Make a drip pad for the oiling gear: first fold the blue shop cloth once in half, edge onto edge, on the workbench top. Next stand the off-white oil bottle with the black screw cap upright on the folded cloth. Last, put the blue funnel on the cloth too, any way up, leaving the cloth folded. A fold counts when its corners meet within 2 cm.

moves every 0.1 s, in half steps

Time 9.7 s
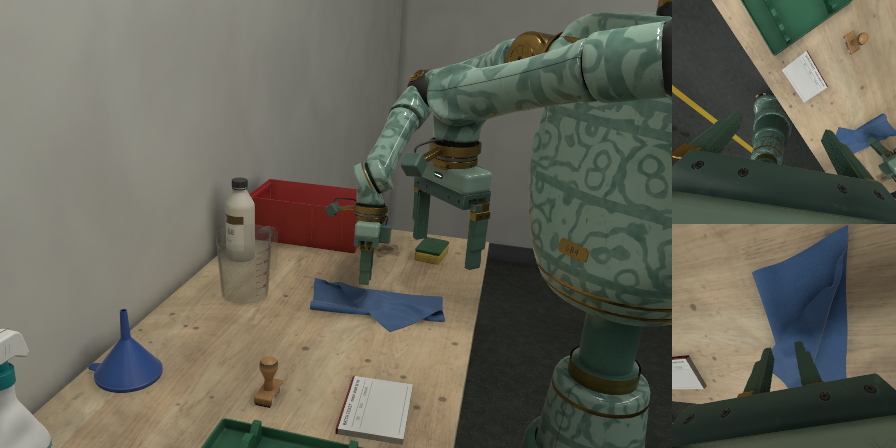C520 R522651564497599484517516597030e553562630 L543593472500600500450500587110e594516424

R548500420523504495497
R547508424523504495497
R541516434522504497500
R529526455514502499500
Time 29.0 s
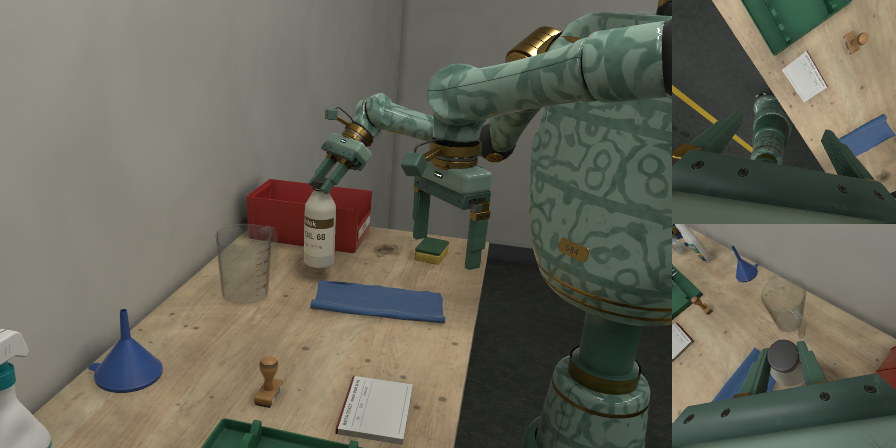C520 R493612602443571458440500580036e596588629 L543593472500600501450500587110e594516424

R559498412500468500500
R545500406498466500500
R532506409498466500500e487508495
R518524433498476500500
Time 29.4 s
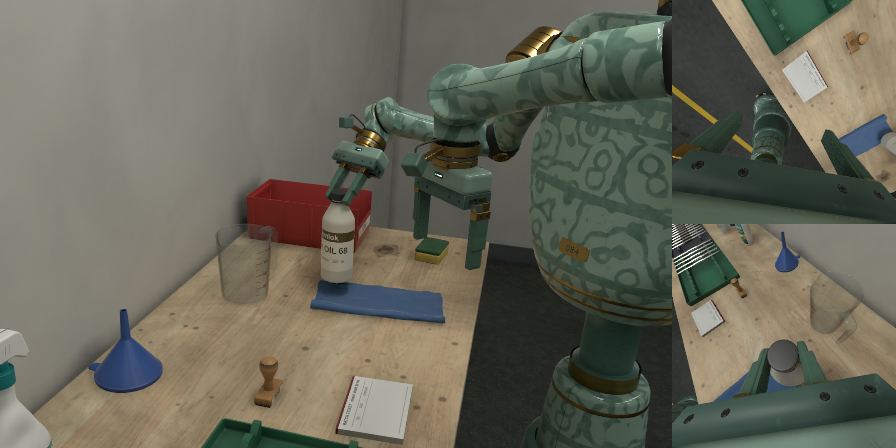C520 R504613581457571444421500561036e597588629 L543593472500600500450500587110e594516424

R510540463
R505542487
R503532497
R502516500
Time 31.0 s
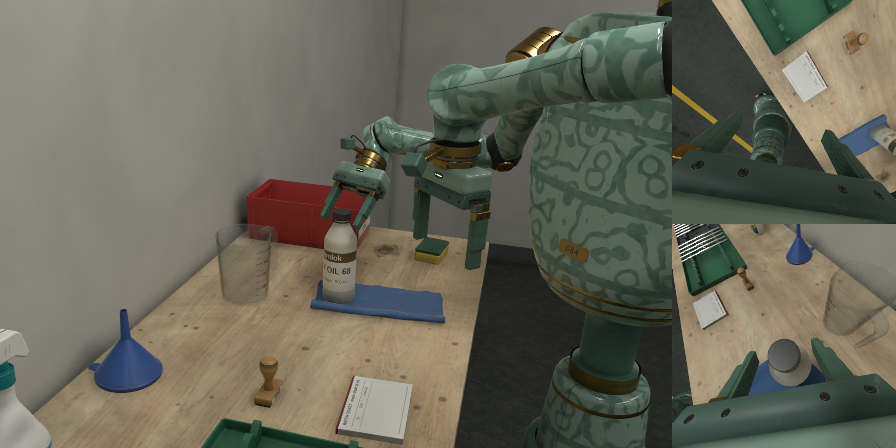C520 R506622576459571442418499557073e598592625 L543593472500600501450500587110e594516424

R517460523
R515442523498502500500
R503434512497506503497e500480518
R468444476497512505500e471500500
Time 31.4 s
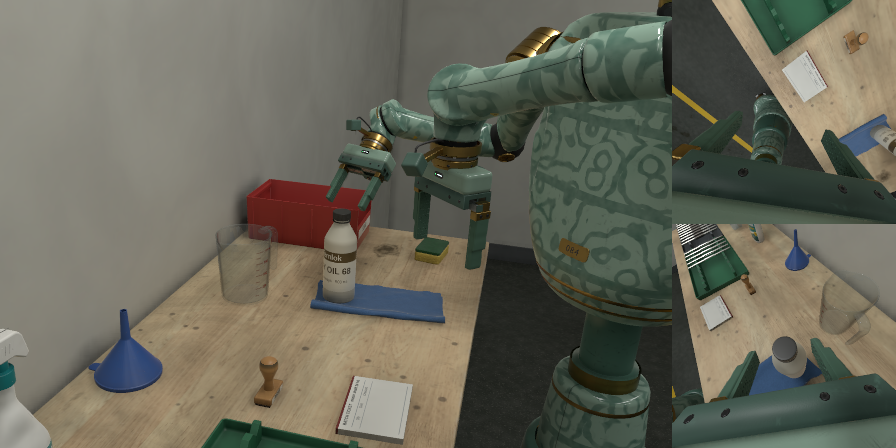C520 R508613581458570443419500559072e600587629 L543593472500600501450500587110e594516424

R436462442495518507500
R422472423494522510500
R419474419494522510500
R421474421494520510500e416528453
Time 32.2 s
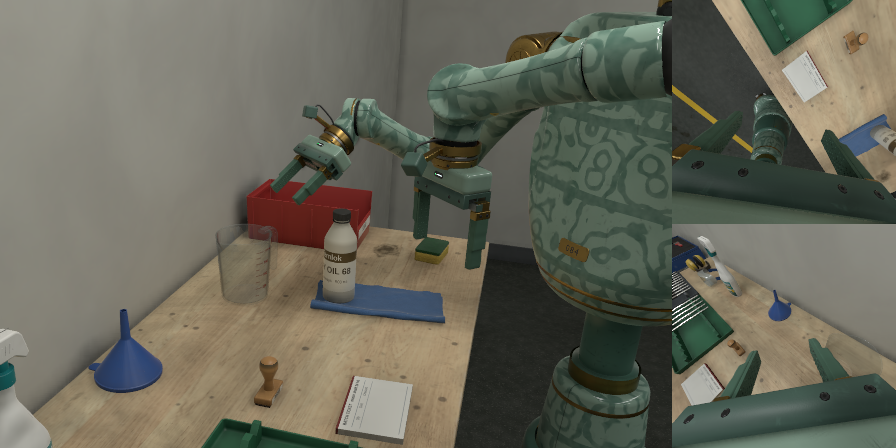C520 R476600550435560454440497580067e568597610 L543593472500600500450500587110e594516424

R422476423496522509497e433520400
R421474421494522510500e438512395
R421474421494520510500e444504391
R421474421494520511500e448496393
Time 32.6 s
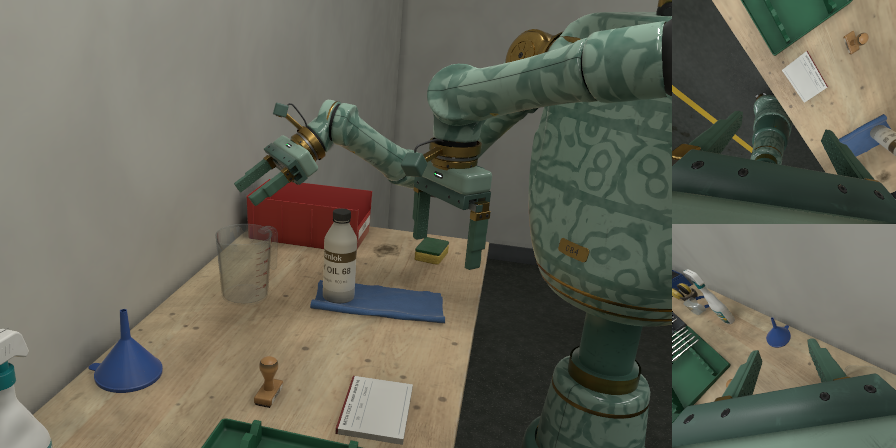C520 R462595536426555461452497588064e555599589 L543593472500600500450500587110e594516424

R423476420494520511500
R423476420496522509500
R423474420496522509497
R425474418494520510500
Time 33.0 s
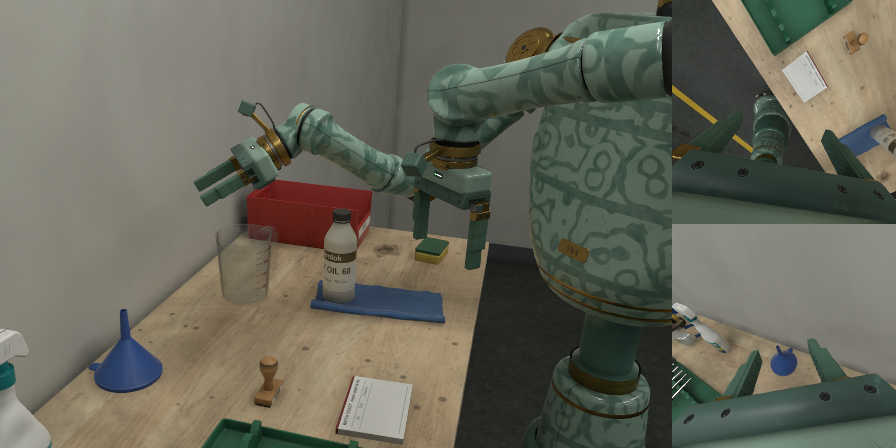C520 R443590517416548473468498595061e545594567 L543593472500600500450500587110e594516424

R427474420494520510500
R436478430496518509500
R449482444497514507500
R467488462499508504500
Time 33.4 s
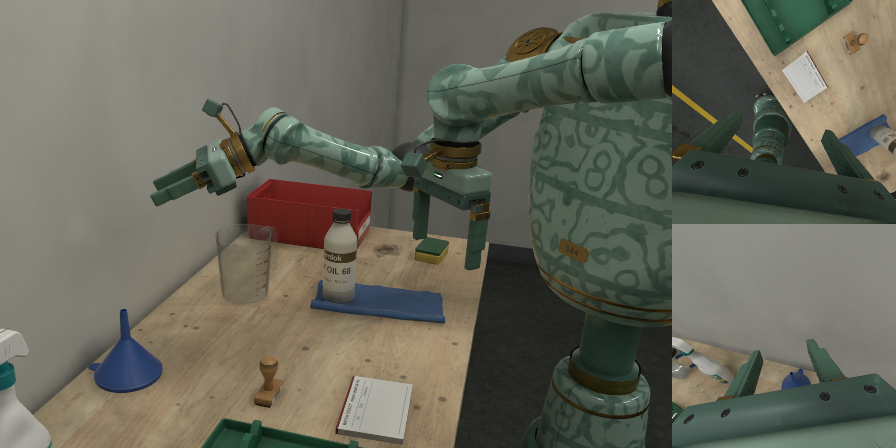C520 R430586504411542482480499598061e537582550 L543593471500600500450500587110e594516424

R483492477498504502500
R494496489500502502500
hold
R502500500
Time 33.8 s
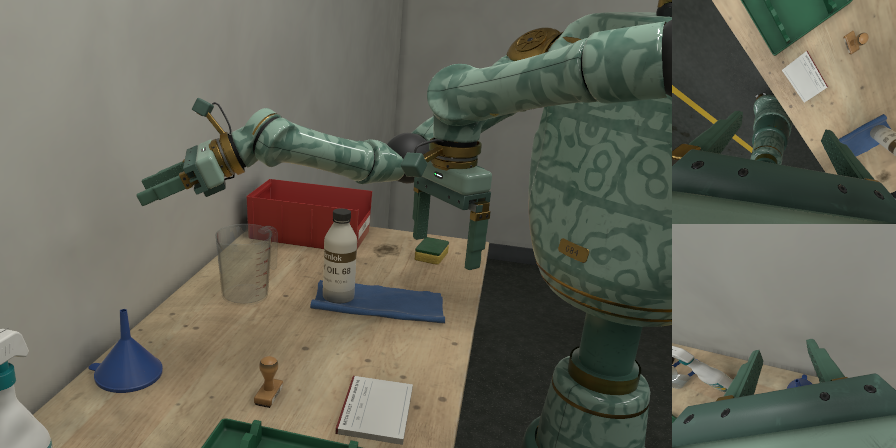C520 R426584500410541485483499599061e535578547 L543593472500600501450500587110e594516424

hold
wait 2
R502502500 L502502500
R500510500e502512498 L502510500e500510500
R500522500e504526491 L500522500e498522500
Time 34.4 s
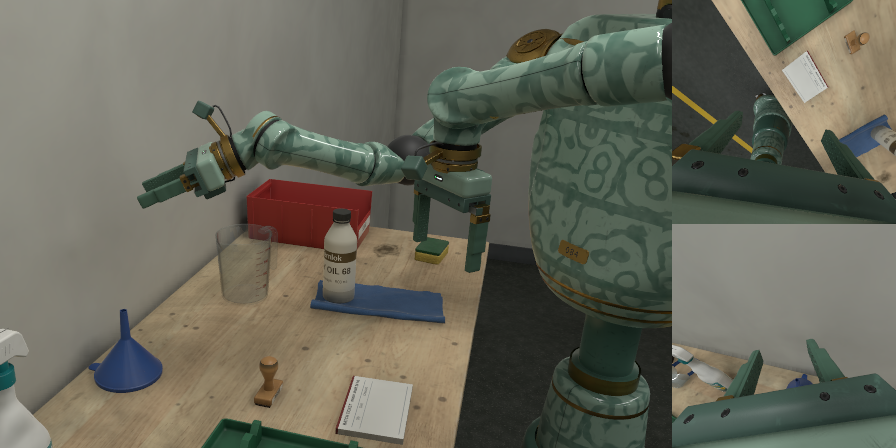C520 R426586500410541485483499599061e536579546 L543594471500600501450500587110e594517424

R500534500e506540489 L500534500e498534498
R500544500e506548489 L500542500e498540498
R502554500e506554490 L502552500e495548497
R502554500e506552490 L500554502e495548497
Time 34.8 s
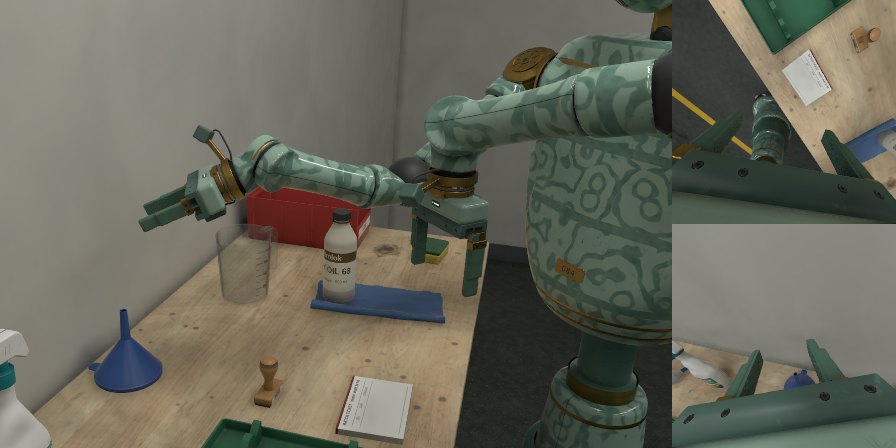C520 R426596500410541484483499598061e537589544 L543605471500600500450500587110e593525424

R500544500e503548493 L500544502e495542497
R500538500e501546494 L500538500e497540497
R500540502e501548494 L502540500e497540497
R502542502e503550493 L502544500e495542497
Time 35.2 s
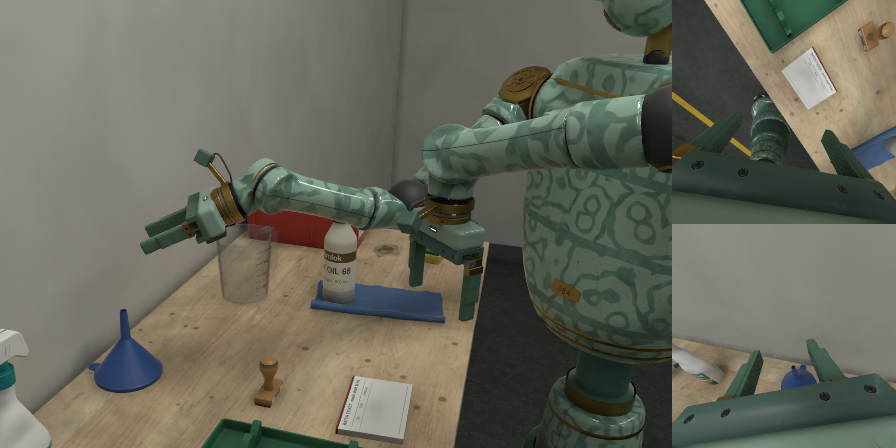C520 R426606500410541484483499598061e537599543 L543614471500600501450500587110e592535423

R502540500e502548491 L502540500e495542497
R500538500e500546492 L500536500e495540495
R500538500e500546492 L500540502e495540497
R500538500e501548494 L500540502e495538497
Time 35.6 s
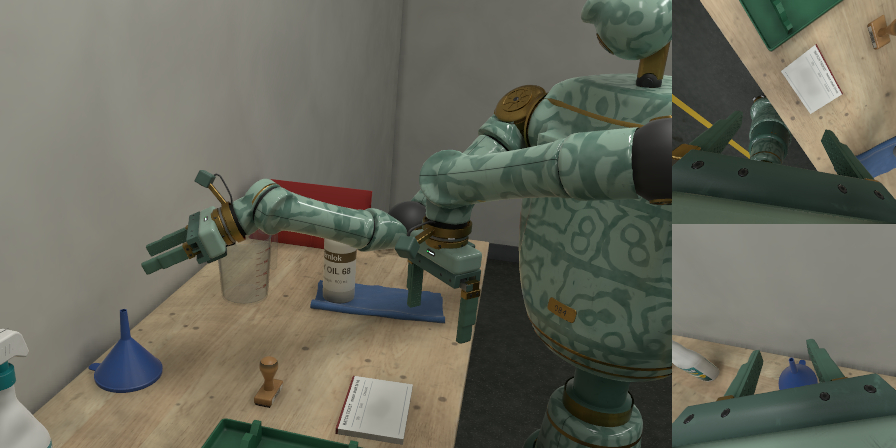C520 R426614500410541484483499598061e538609541 L543623472500600501450500587110e591543422

R502542502e501550494 L502542500e495540495
R502538502e500548492 L502538500e495540495
R502540500e500548492 L502538500e495540495
R500540500e500548490 L500538500e493540495
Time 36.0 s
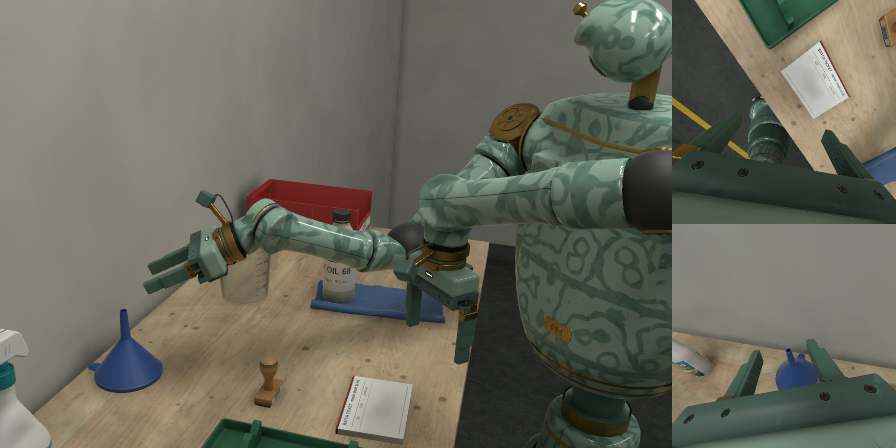C520 R426623500410541484483499598061e538619540 L543631471500600501450500587110e590552421

R500540500e502550489 L500542502e493542495
R502536500e501550487 L500540502e493540495
R502532502e501550487 L502534502e494536493
R502526502e499546486 L502526500e496532493
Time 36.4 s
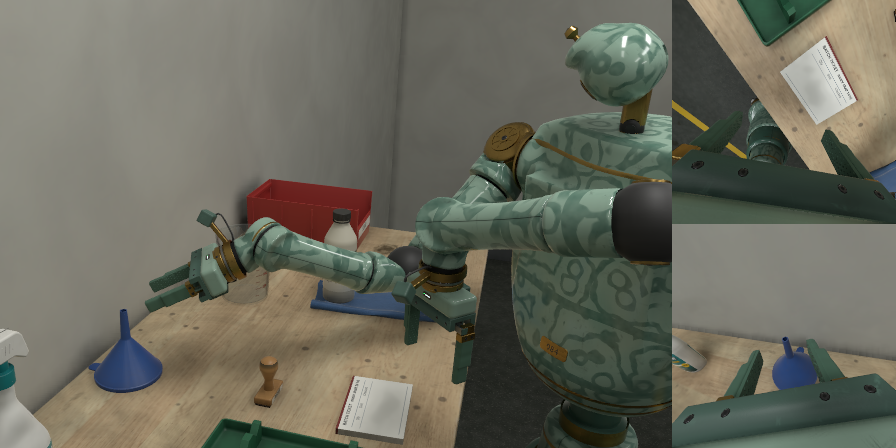C520 R426631500410541484483499598061e538630537 L543639472500600501450500587110e588560420

R502514500e501530485 L502516500e497522495
R500502500e502512489
Re501500496 L500498502
R502500502
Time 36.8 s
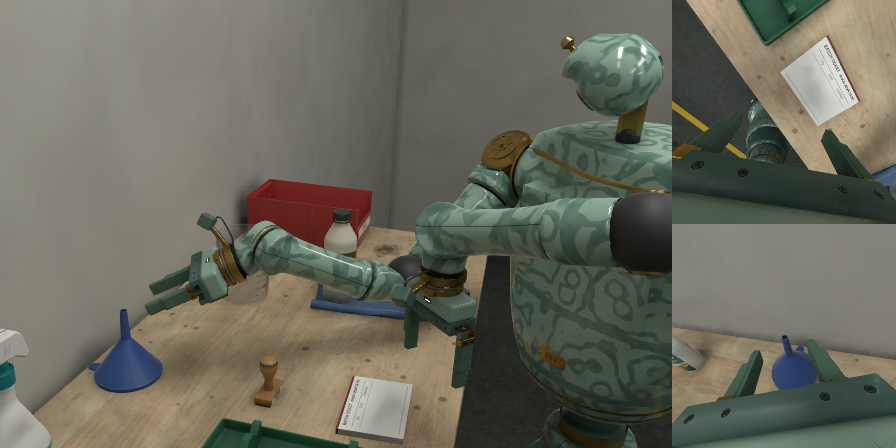C520 R426632500410541484483499598061e538634535 L543640471500600500450500587110e588563419

hold
hold
R485514499
R471526498
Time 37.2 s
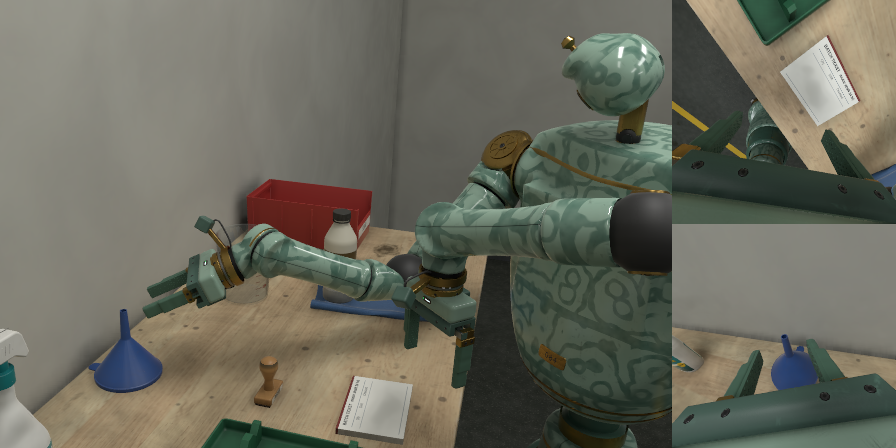C520 R424634500410541485483499599061e538633536 L543640472500600501450500587110e588563419

R456534497
R450538496
R452534494
R458526495
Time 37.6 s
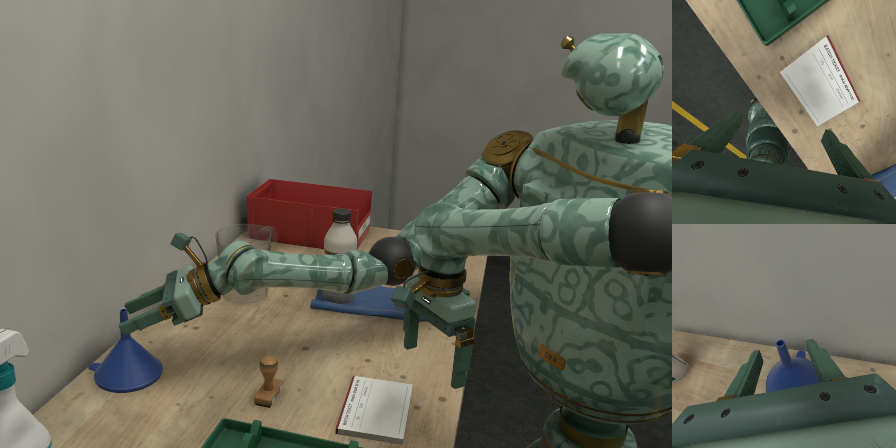C520 R414641498410541485483499599061e531625537 L543640472500600500450500587110e588563419

R462518494
R468514495
R483508498
hold
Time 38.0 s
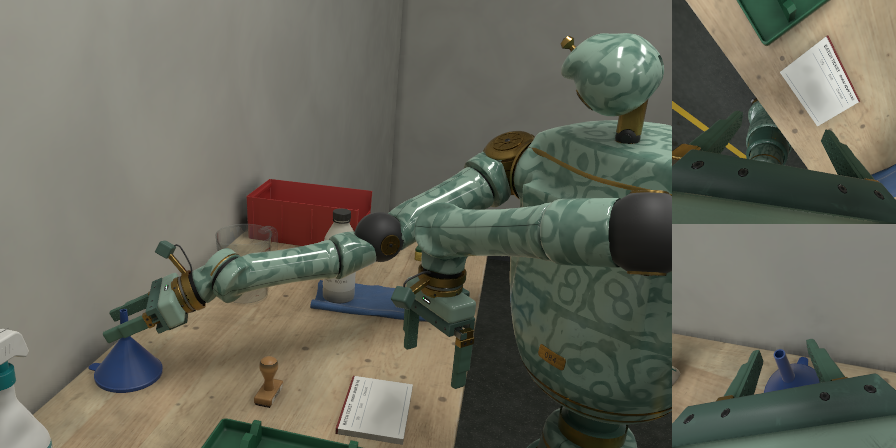C520 R409644498410540485483499599061e524613536 L543640472500600501450500587110e588563419

hold
R500498500
hold
hold
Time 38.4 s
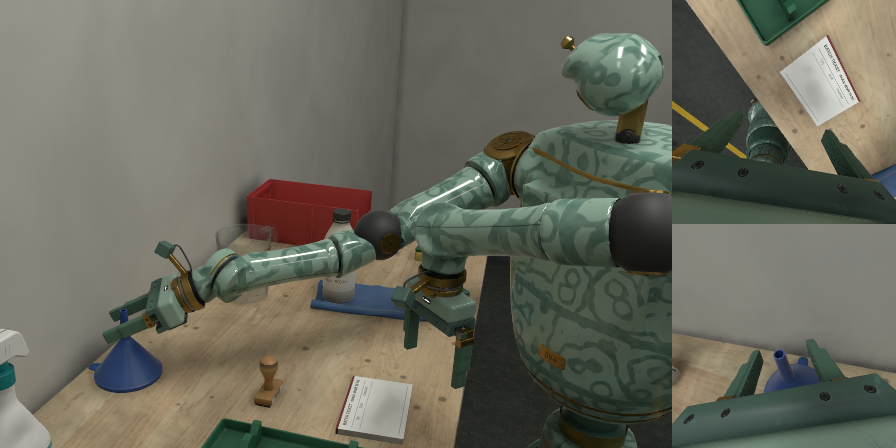C520 R409644497410541485483499599061e524612536 L543640472500600501450500587110e588563419

R516496501
R529496502
R525500503
hold
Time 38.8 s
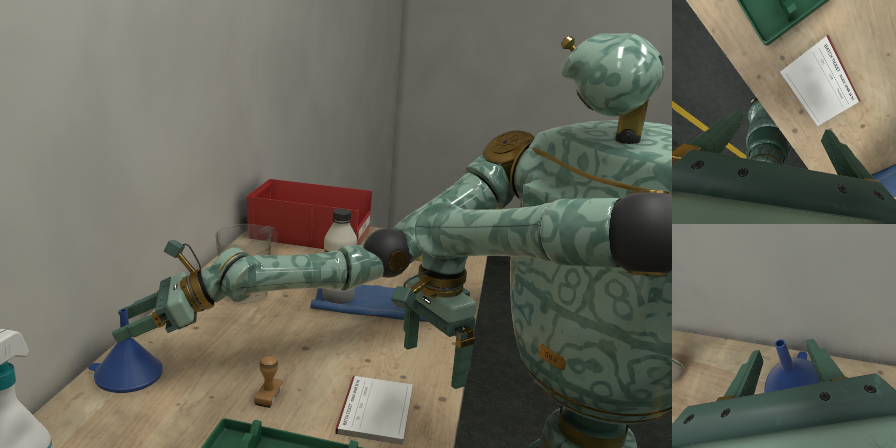C520 R413644498410541485483499599061e528621537 L543640472500600501450500587110e588563419

hold
hold
R502498502498500500460
R502498502498500500460
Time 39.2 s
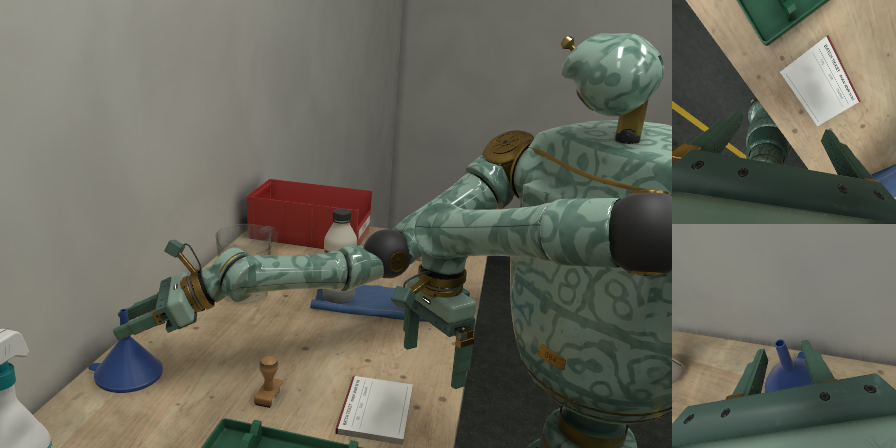C520 R413644498410540484483500599032e528622537 L543640472500600501450500587110e588563419

R500498500500500500460
R500500500500500500479
R502498500500500500500
R502498502
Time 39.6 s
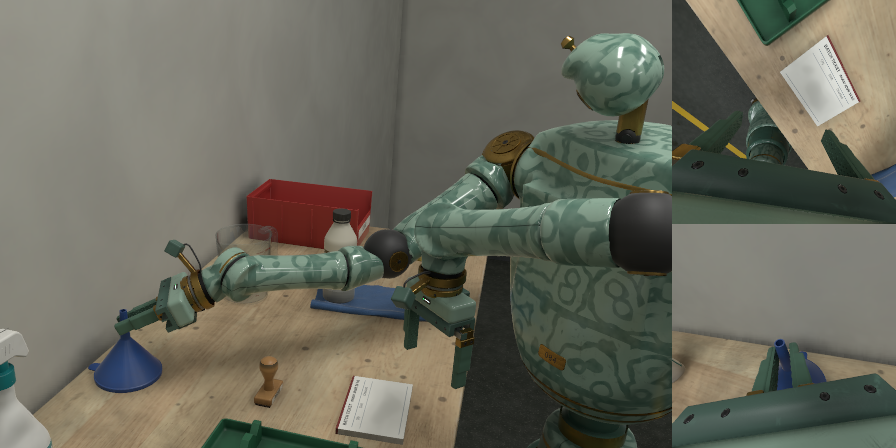C520 R413644498410540484483500599016e528622537 L543640472500600501450500587110e588563419

hold
hold
hold
R506480501
R515462503
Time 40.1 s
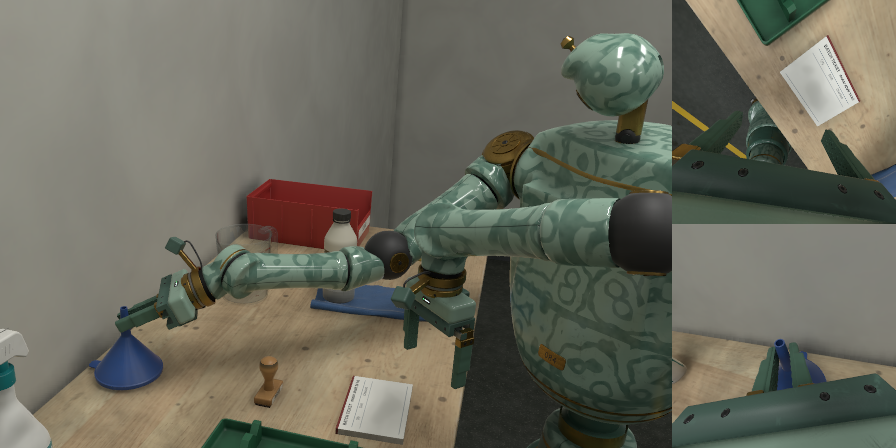C520 R413641498410541484483500598016e529622537 L543640472500600501450500587110e588563419

R534454505
R549456508
R549466508
R539476508
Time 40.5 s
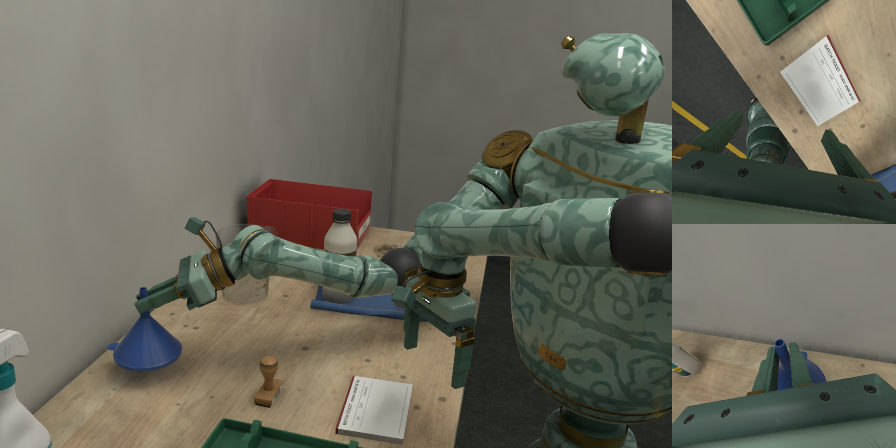C520 R422633499410541484482500598016e535630535 L543640472500600501450500587110e588563419

R521488504
hold
hold
R502498500 L502498500
R502488500e502488498 L502490500e502488502
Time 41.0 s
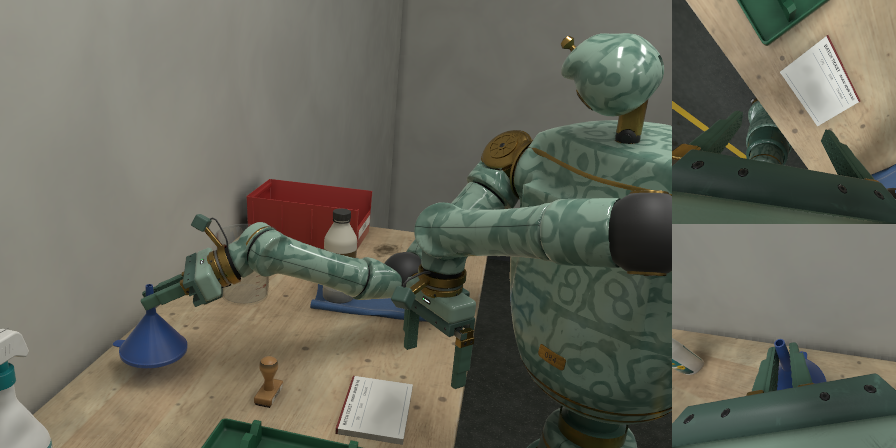C520 R424632500410541484483500599016e537632535 L543640472500600501450500587110e588563419

R502474502e505472495 L502476502e505474505
R502458502e507454492 L502460502e508462507
R502448502e505446493 L502450502e510454506
R502444500e503444495 L502448502e510452506
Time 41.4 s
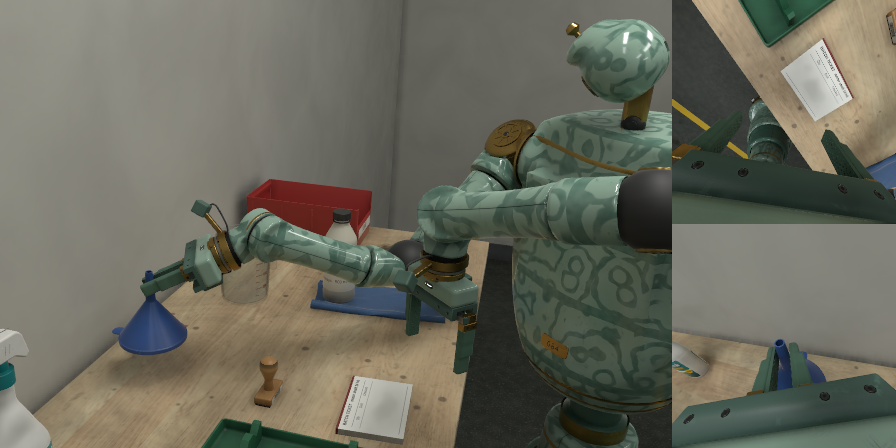C520 R424624500410540484483500598016e538624534 L543633472500600501450500587110e589555420

R500452500e503448497 L500454500e508456507
R500460500e504452499 L500460500e508460507
R502464502e504454499 L502464500e505462505
R502460502e504452499 L502460502e505460505
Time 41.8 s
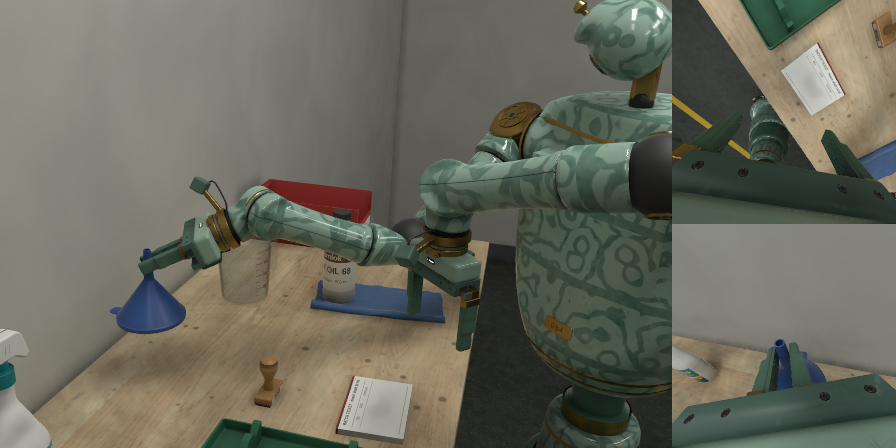C520 R424616500410540484483500598016e539613533 L543625472500600501450500587110e591546421

R502460500e504450499 L500458502e505460505
R500458500e502450500 L500458500e505460505
R500462500e502452500 L500462500e505462505
R500462500e502454500 L502464500e505462503
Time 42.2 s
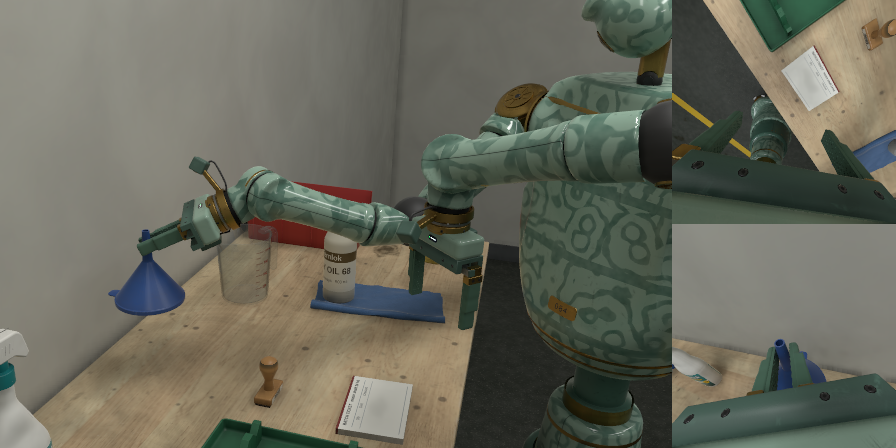C520 R424607500410541484483500598016e539603533 L543615472500600501450500587110e592538423

R502466500e504454499 L502466500e503464503
R502476502e504458501 L500476500e501470504
L500490500
R500500500
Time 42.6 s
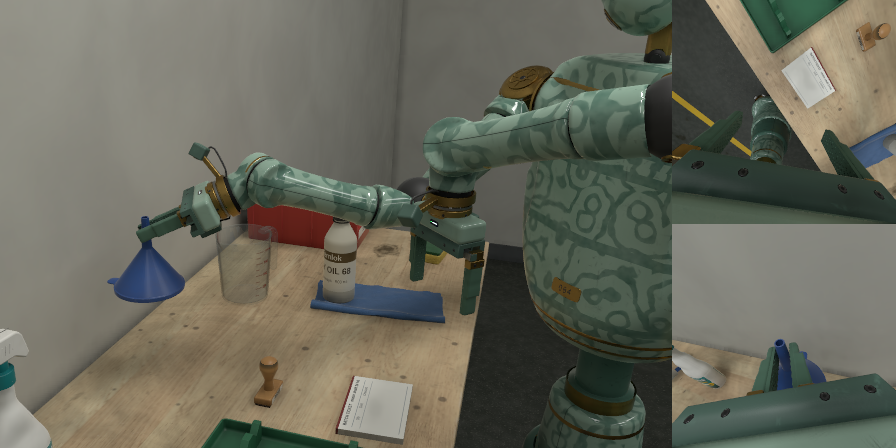C520 R424602500410540484483500599016e540595533 L543610472500600501450500587110e592532423

hold
hold
hold
R520500508500494500500
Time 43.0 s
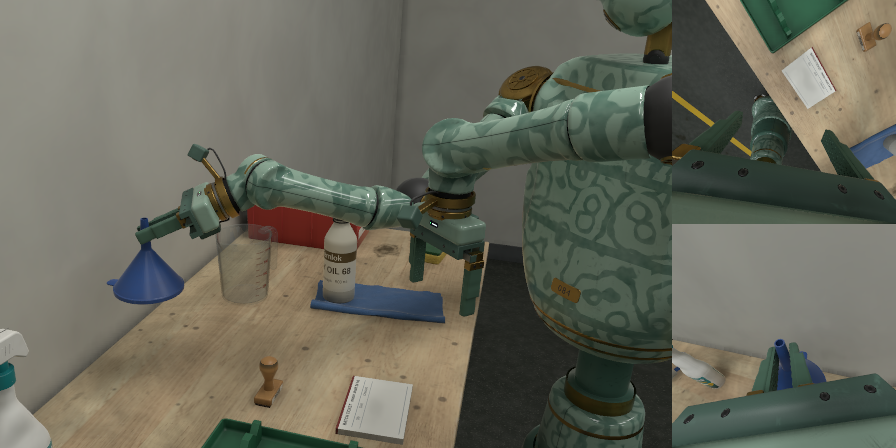C520 R424602500410541484483500599016e540595533 L543610471500600501450500587110e592532423

R542504513500488500500
R568508522500478500500
R587508526500472500500
R599512530500468500500
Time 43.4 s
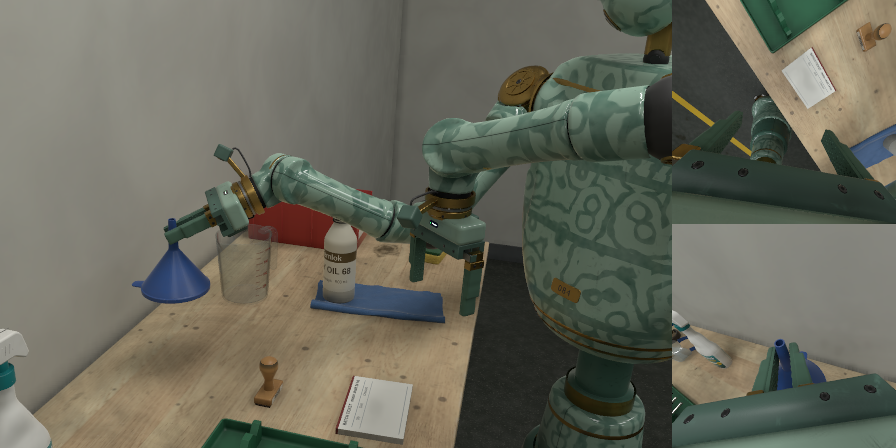C520 R437604504413541472469500595016e550608537 L543610471500600501450500587110e592532423

R603512531500466500500
R603512533500464500500
R603510533500464500500
R604510537500464500500
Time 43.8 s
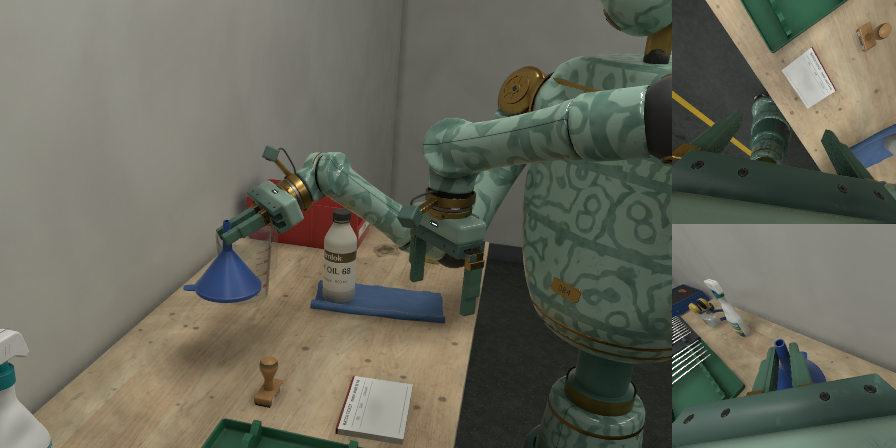C520 R458607511422541452447500585016e562621548 L543610472500600501450500587110e592532423

R605510539500464500500
R603510541500464500500
R601510544500464500500e545526584
R600508546500464500500e546518588
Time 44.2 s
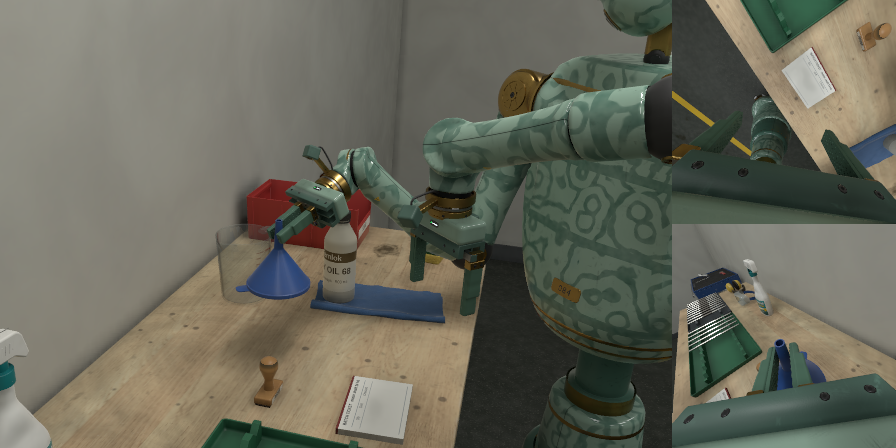C520 R480609520437540434428499569016e573628564 L543610472500600501450500587110e592532423

R601508550500464498500e545512595
R601508552500464498500e546504600
R599508552500462500500e551496602
R599506552500462500500e554486597
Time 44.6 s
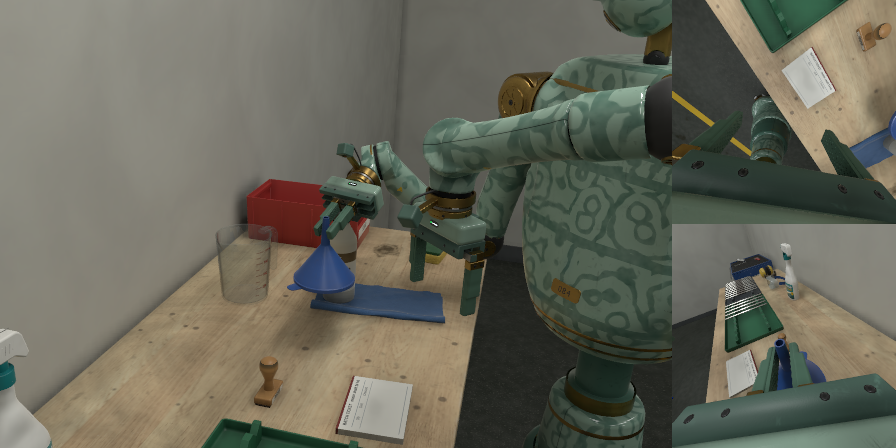C520 R500611530455541420413499549016e583630584 L543610472500600501450500587110e592532423

R600506554500464498500e557480592
R600506554500464498500e559476585
R600508556500464500500e560470579
R596510557500462500500e559466573
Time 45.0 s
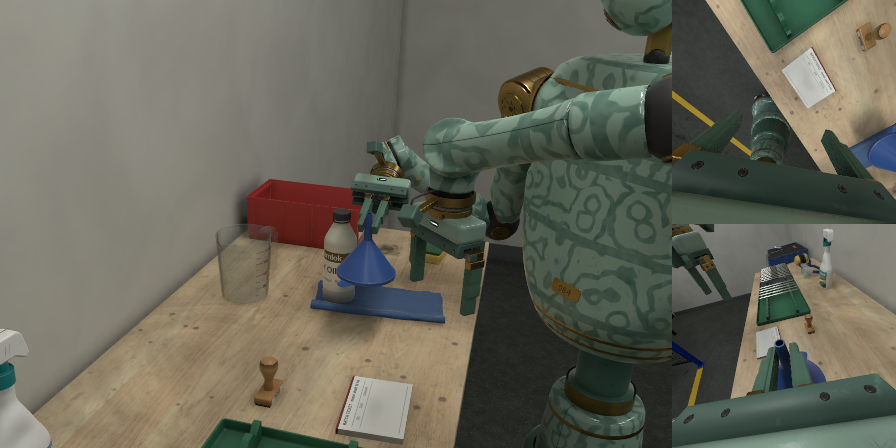C520 R518612541474541413404500529016e596625602 L543610472500600501450500587110e592532423

R592516558500462498500e554462568
R581526560500466498500e553462556
R569538565500472500500e551466544
R554552568500480500500e545472529
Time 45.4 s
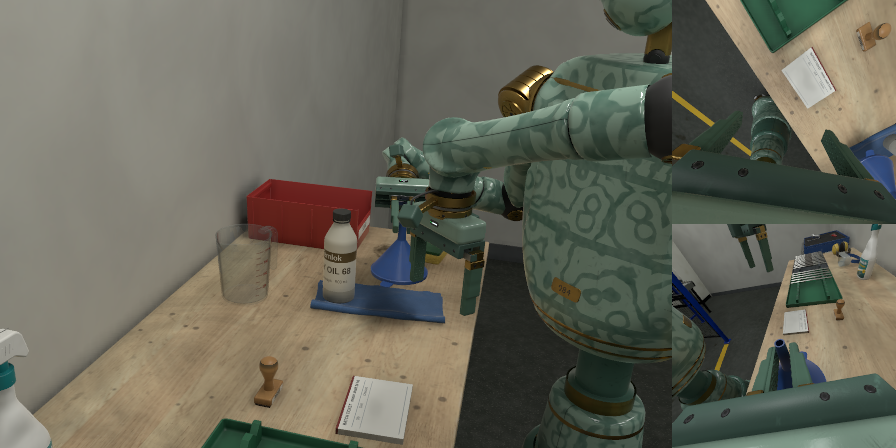C520 R538617555498541409400499502016e608617613 L543610472500600501450500587110e592532423

R538566572500484498500e533478521
R525572566500486498500e517484515
R519574557502488500500e504492509
R510568537502492500500e499502496
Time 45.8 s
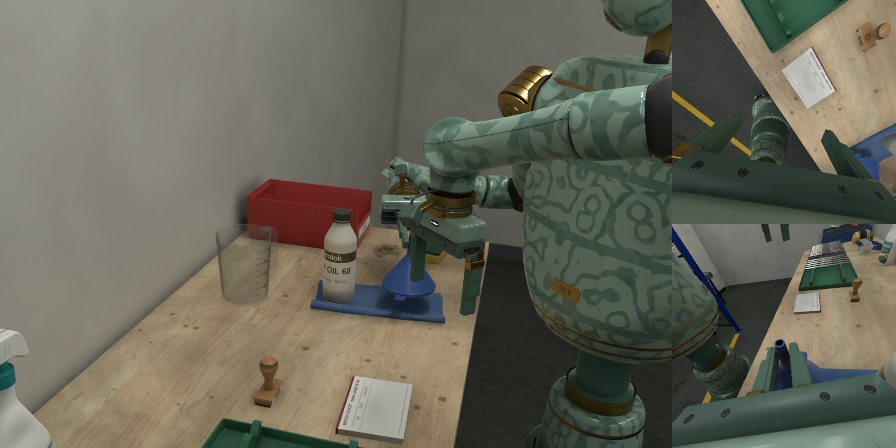C520 R544632568507540409400500492016e612614616 L543610472500600501450500587110e592532423

R506562517e499512486
R503548505e498514482
R500534502
R500516500
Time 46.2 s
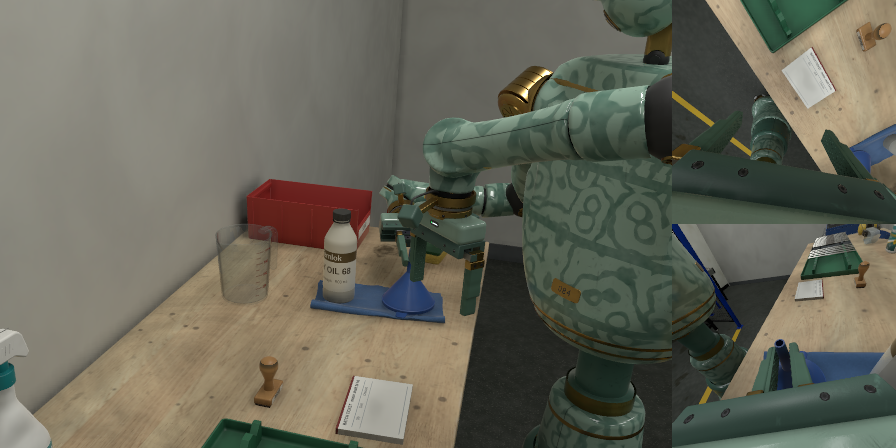C520 R545642571509540409400500491016e612616613 L543610472500600501450500587110e592532423

R500506500
hold
hold
R498504502500500500534
R499506504
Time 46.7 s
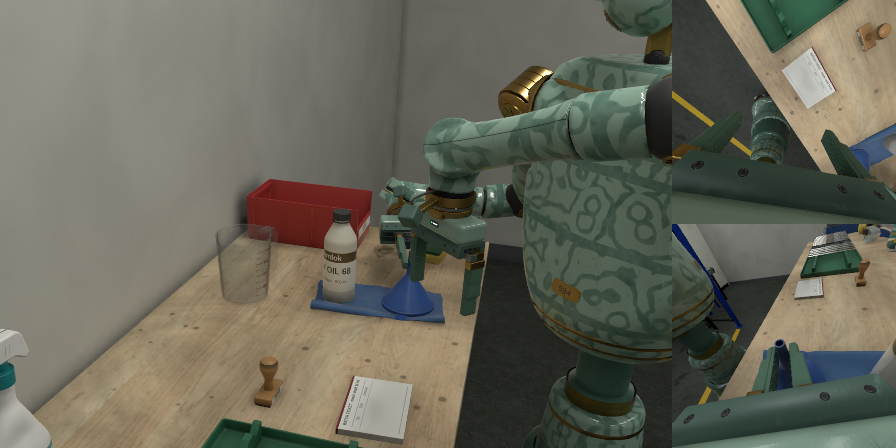C520 R545643571508540409400500491018e612617613 L543610471500600501450500587110e592532423

hold
R498500500
hold
hold
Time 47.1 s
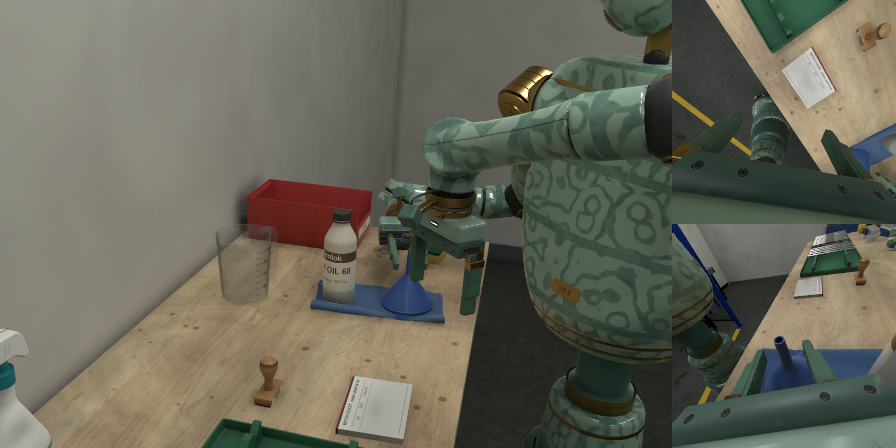C520 R544644571509540409400500491050e611617613 L543610472500600501450500587110e592532423

hold
hold
R500484518504500499500
R498470537506500501500
R496454550506500501500
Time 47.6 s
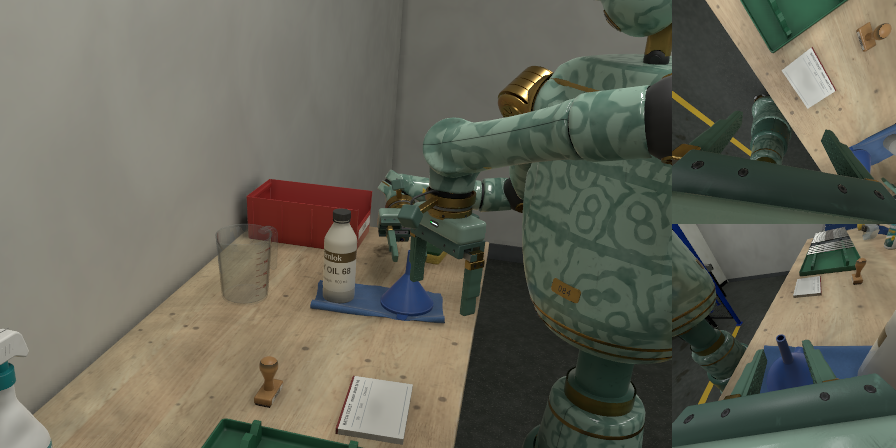C520 R544640576508543410400500491050e611614616 L543610472500600501450500587110e592532423

R497444552508500500500
R496430548515500501500
R496422540519500502500e498448549
R498430529517500502500
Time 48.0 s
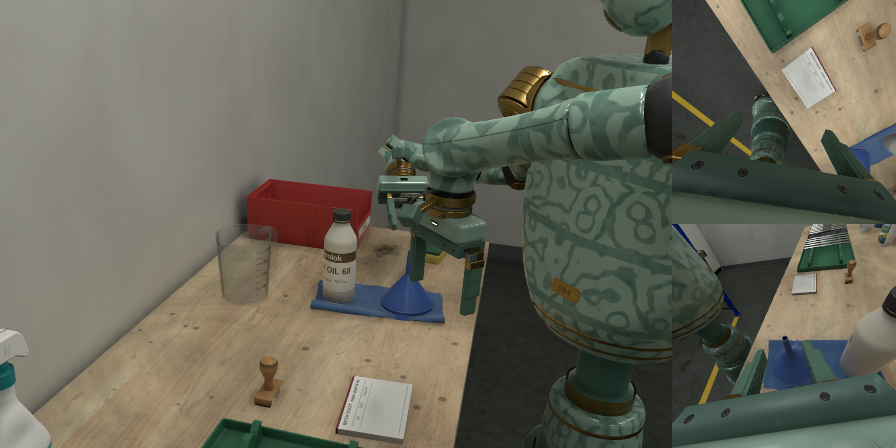C520 R543625586508553416400500491050e611604628 L543610472500600501450500587110e592532423

R500450518511500502500
R500474508
hold
hold
